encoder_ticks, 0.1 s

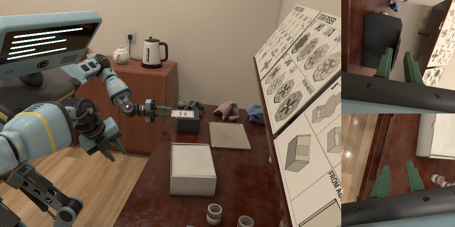R joints 147 44 -95 124 95 -62 -43, 477 -80 182, 30 42 -86, 74 46 49, 30. L joints 71 94 -75 124 -49 -56 42, 514 494 75, 98 18 0, 0 0 100, 22. Torso joints 281. Base. Camera 783 -741 669, -19 88 -43, 97 22 4
3718,2551,969,3455,3126,1340,1563,30,2852,3116,1191,3461,1495,1407,2528,22,281,0,0,2048

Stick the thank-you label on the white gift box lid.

3718,2551,969,3454,3126,1340,1563,30,2858,3100,1203,3439,1508,1425,2517,22,281,0,0,2048
